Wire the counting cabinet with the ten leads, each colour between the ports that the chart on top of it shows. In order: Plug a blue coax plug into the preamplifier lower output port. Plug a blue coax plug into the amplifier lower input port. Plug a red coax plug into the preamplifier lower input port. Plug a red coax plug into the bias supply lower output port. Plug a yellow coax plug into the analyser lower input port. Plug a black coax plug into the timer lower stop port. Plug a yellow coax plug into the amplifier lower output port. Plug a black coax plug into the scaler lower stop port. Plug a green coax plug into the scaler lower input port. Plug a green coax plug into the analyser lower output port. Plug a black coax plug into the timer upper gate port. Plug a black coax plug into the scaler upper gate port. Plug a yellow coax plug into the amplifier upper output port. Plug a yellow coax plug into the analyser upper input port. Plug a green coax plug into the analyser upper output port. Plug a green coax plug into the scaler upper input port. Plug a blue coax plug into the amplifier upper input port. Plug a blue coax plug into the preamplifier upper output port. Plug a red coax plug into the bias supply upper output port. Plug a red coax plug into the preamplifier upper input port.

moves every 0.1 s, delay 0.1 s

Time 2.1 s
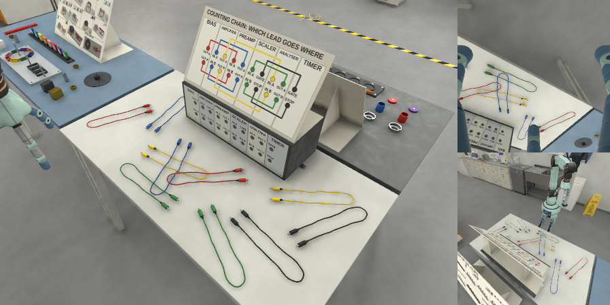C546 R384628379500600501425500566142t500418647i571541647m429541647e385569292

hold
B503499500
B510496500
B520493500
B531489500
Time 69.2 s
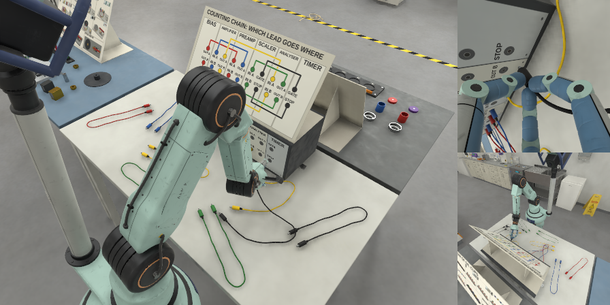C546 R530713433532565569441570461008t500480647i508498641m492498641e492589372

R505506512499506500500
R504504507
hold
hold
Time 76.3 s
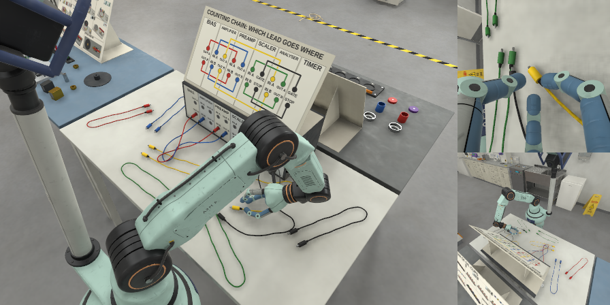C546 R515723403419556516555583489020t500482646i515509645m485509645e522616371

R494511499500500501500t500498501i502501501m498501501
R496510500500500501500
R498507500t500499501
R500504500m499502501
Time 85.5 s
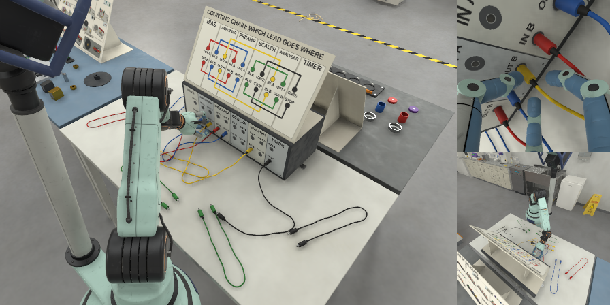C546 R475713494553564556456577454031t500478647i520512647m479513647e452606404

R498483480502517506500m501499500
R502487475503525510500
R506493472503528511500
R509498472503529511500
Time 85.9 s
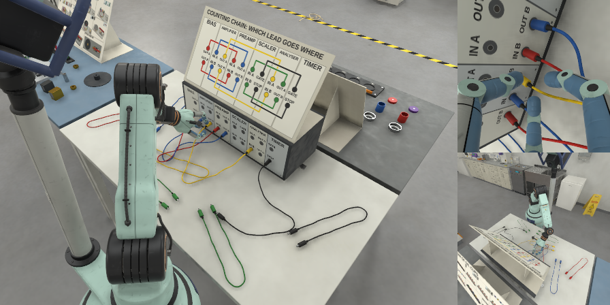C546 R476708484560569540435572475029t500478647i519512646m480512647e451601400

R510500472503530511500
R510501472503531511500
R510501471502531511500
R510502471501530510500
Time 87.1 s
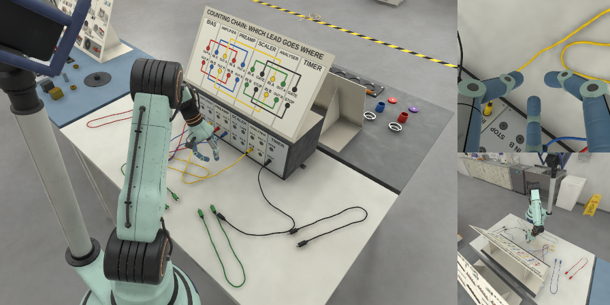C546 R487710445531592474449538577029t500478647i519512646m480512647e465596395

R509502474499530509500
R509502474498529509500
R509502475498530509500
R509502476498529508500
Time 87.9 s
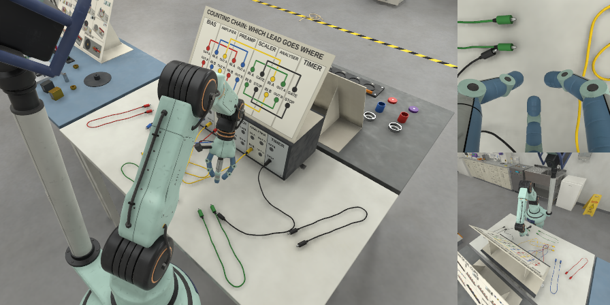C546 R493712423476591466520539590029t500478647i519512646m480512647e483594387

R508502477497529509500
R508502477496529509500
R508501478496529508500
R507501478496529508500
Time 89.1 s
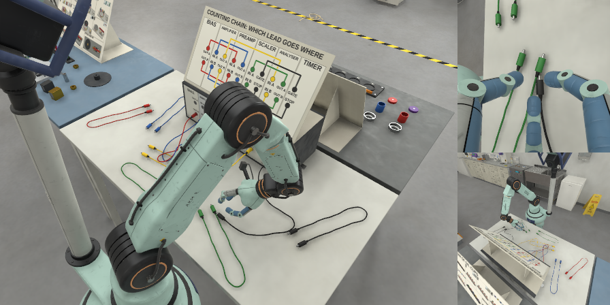C546 R502713397431568524571571505029t500478647i519512646m480512647e507594364

R506504482496530510500
R506505482496530510500
R506505483495530510500
R505506486495527509500
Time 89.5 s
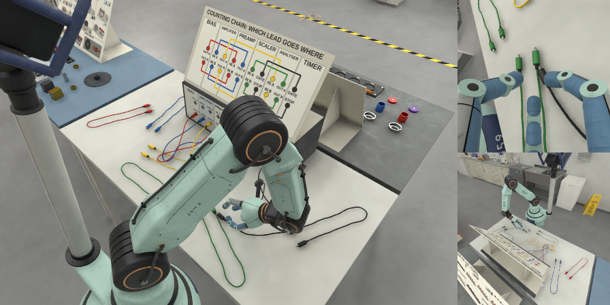C546 R505715390438560551553580471029t500478647i519512646m480512647e514596354

R503508488496524507500
R502509491498518505500
R501509495499510503500
R500507499
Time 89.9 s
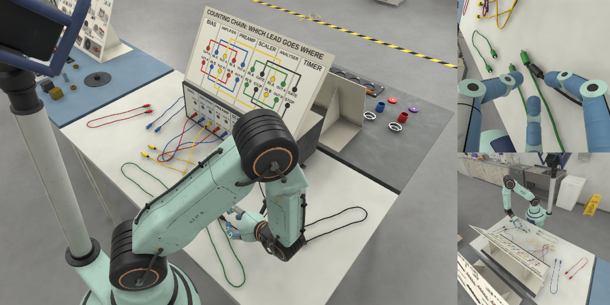C546 R506719386449557564536582455029t500478647i519512646m480512647e518598348

hold
R500501500500500499500
hold
hold
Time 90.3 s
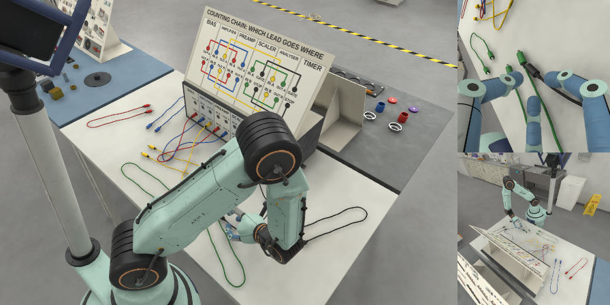C546 R506720386449557564536582455029t500478647i519512646m480512647e519599348

R492502508498496498500t500503499i498498499m504498498
R484504516496492497500t500511495i488492494m514492493
R485507516496492496500t500504499i496497499m505497498
R491509510496493497500t500511495i487492493m513492493
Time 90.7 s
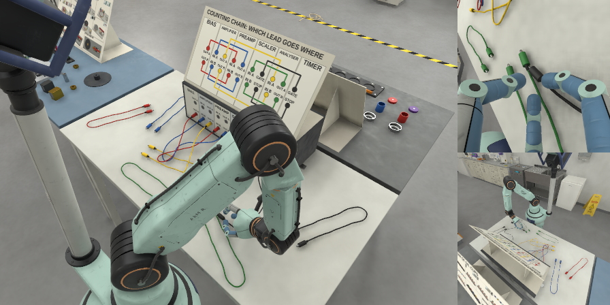C546 R501722391446562557543578455012t500485644i512507643m489507643e516598354

R496508504498496498500t500499501i501501501m499500501
R499507502t500507497i491495496m508495496
R501504503t500493504i508505505m491505505
R503502505
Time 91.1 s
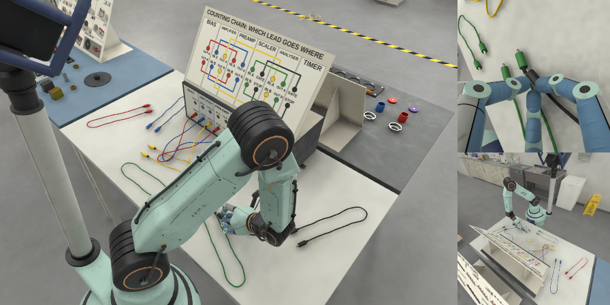C546 R500725392445564554546577455004t500488643i508504642m492504642e516599357

R503504503
R502507501t500497501
R500507500m498501501
R500505500
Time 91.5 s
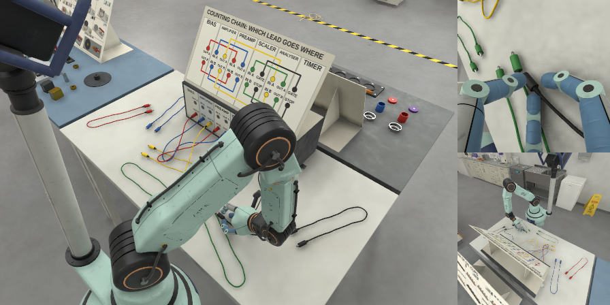C546 R501727393445564554546577455021t500481646i516509646m484509646e518601358

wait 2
R499501500i501503501m499503501
Ri501504501m499504501
Ri489496500m511496500
Ri482492491m518492491
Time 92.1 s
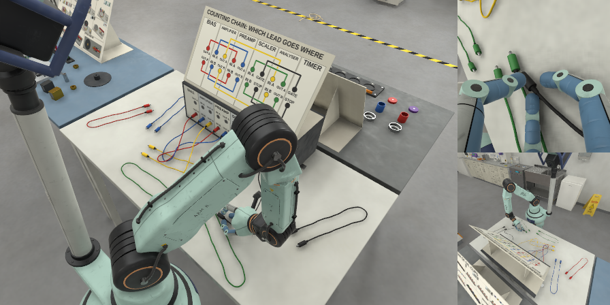C546 R501727393446564554546577455019t500481646i516507646m485507646e518602358

Ri483492491m516492491
Rm511494492
Ri491499496m509499496
Ri492501497m509501497
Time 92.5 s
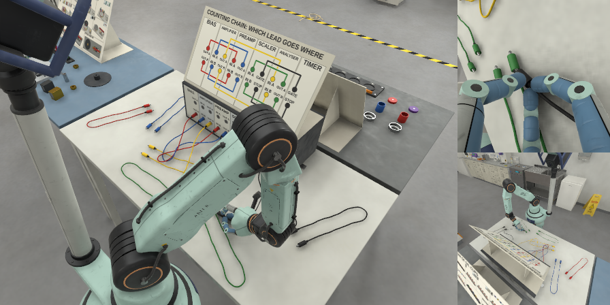C546 R501728393445564554546577455007t500481646i508501642m492500642e518602358

hold
hold
Ri492499496
hold
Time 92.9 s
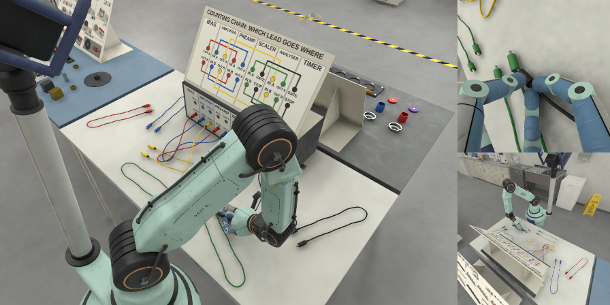C546 R501728393445564554546577455008t500481646i508502643m492502643e518602358

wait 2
Ri484493488m516493488
Ri483493487m517493487
Ri483494488m516494488
Ri484498491m515498491
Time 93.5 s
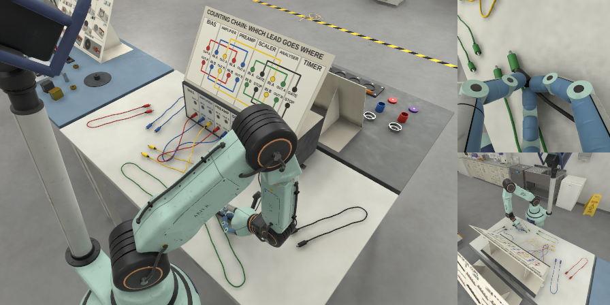C546 R501728393445564554546577455007t500481646i508498641m493498641e518602358

Ri485499492m515499492
hold
hold
hold
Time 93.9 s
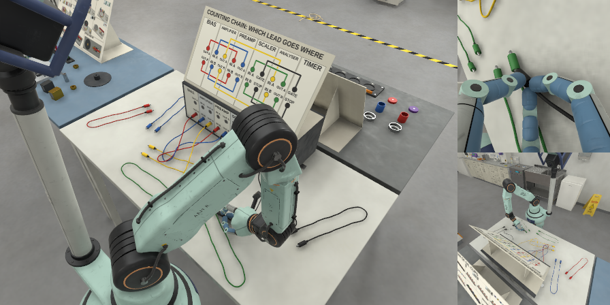C546 R501728393445564554546577455007t500481646i508499641m493498641e518602358

hold
Ri483496487m517496487
Ri481495486m519496486
hold
Ri482497488m518497488
hold
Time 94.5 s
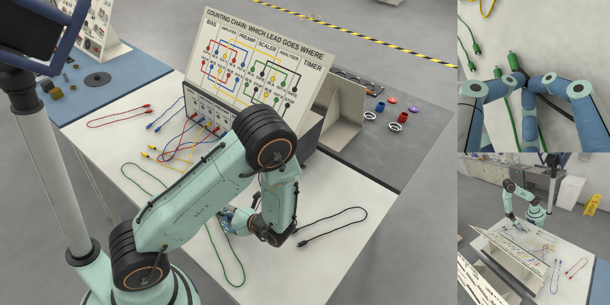C546 R501728393445564554546577455008t500480647i507497640m493497640e518602358

hold
hold
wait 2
R501497499
R502494498
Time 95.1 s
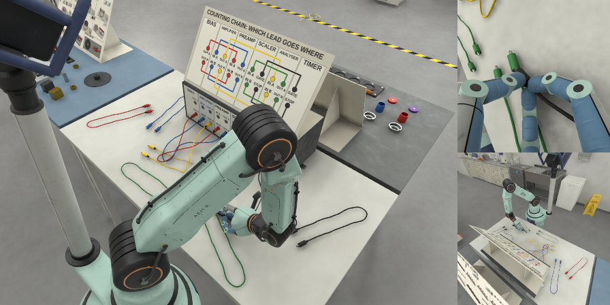C546 R501727393445564554546577455008t500480647i507497640m493497640e518601358

R505493495
R509494492
R513495487
R515493486499500500500
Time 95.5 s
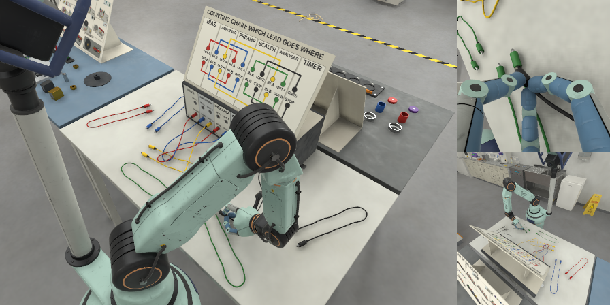C546 R504725390446564554546577455008t500480647i507497640m493497640e518600354

R510482494498501500500
R504470506497503500500
R501463527495511501500
R503459545493518501500
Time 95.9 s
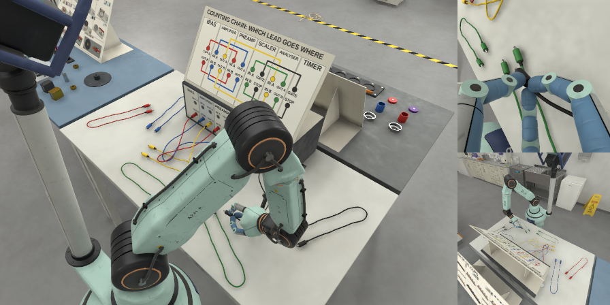C546 R508715390448566554544575450008t500480647i507497640m493497640e508590353

R504462553492522501500
R504465556492525502500
R503467558494527502500
R503467559495529501500
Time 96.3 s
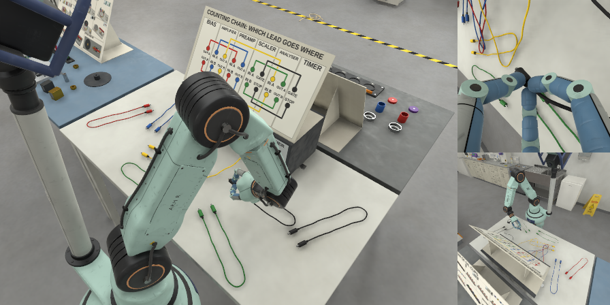C546 R510699414466572560522568430007t500480647i507497640m493497640e488579355

R502469557496530500500
R501471556496531499500
R499479548496529498500
R497487541497527497500
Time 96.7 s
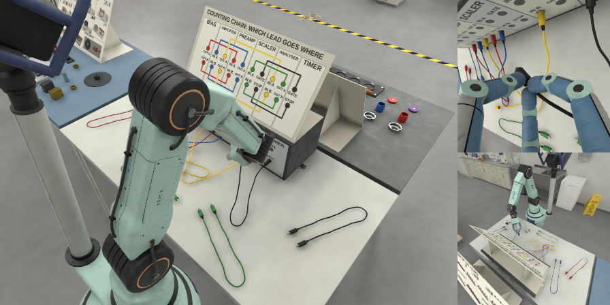C546 R511686438494577564489563423007t500480647i507497640m493497640e474574354

R496495531498523496500
R496501525499520495500
R496507518499517495500
R495511514499515496500
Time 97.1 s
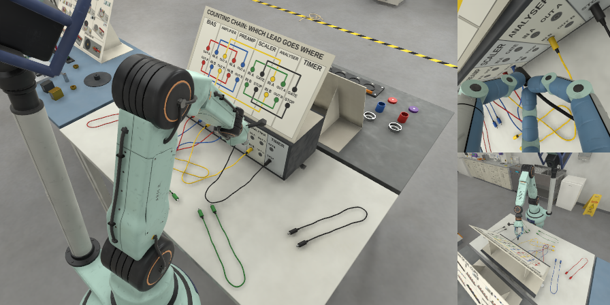C546 R510686451519578559468562428007t500480647i507497640m493497640e471575359

R494516512500514495500
R493522511502515494500
R490533511504517494500
R488543509505518494500
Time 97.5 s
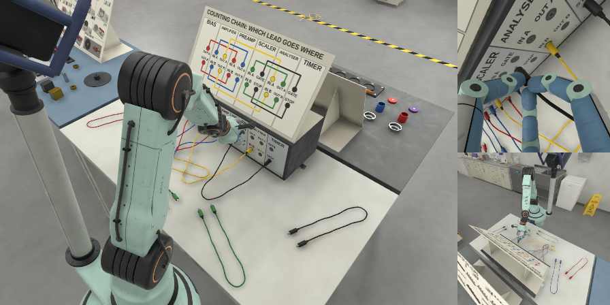C546 R508694455538576553457565438007t500480647i507497640m493497640e470580371

R490545508506516494500
R493542507507513495500
R499530507506508496500
R504517506504503497500
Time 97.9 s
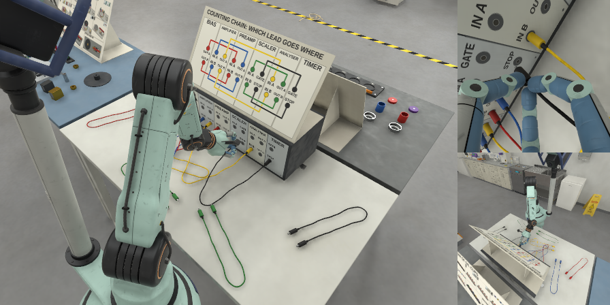C546 R505712459554568549450574454007t500480647i507497640m493497640e469593390

R504507503
hold
hold
hold
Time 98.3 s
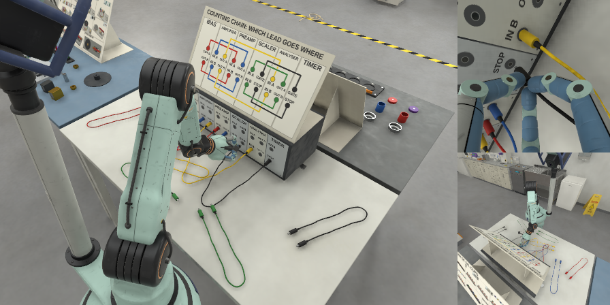C546 R506715460556565550451576456007t500480647i507497640m493497640e469595392

R501501501504501496500
R501502503507501493500
R501503504506501494500
R501502503
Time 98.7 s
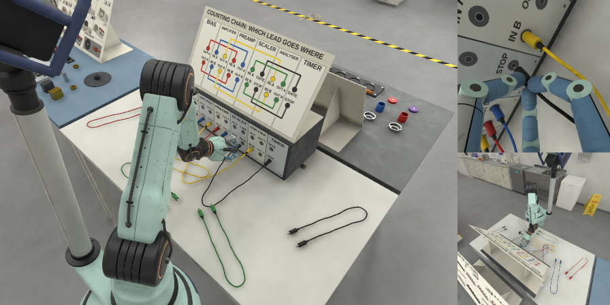C546 R506715461561558554456582462007t500480647i507497640m493497640e469598396

R502501503
R502501503
R502501503
R502501503
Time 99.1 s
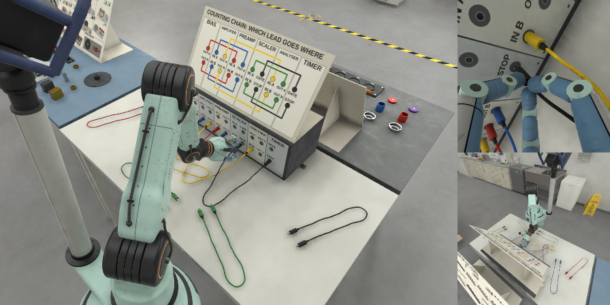C546 R507716463562557554457582463007t500480647i507497640m493497640e469599397

R504500504
R505499505
R506499506
R507498507
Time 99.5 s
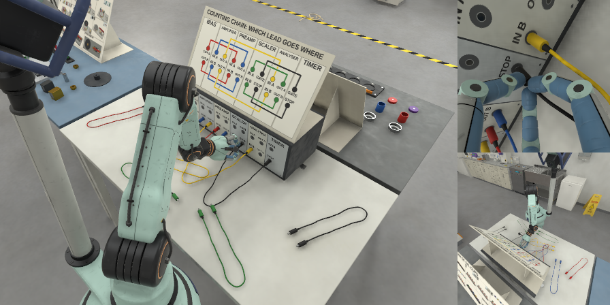C546 R508716464562557554456582463007t500480647i508498640m494498640e469599397

R508498509
R509499509
R508499508m517495488
R506500507
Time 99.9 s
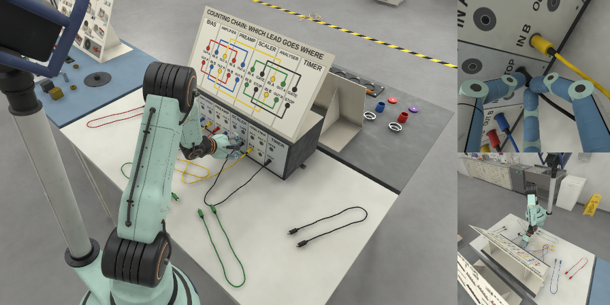C546 R509715465561558554456582462007t500480647i508500640m494500640e470600397

R503500503
R499501499
R498501497
R497501497
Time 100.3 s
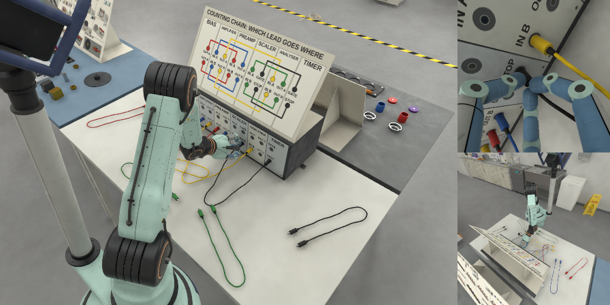C546 R509716465562557554456582463007t500480647i507498640m493498640e470599397

hold
hold
hold
Rt500497500i516517508m483514508
Ri519520508m480517508
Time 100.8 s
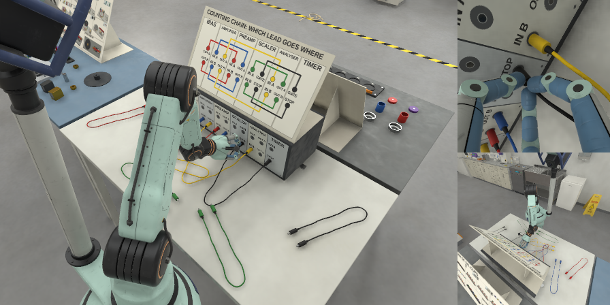C546 R509716464562557554457582463008t500479647i507498640m493498640e470600397

Rt500497500i521522508m478519508
Rt500499500i510510503m491509503
R498496498i499499500m502501500
R494488495500501500500i495495499m506497499
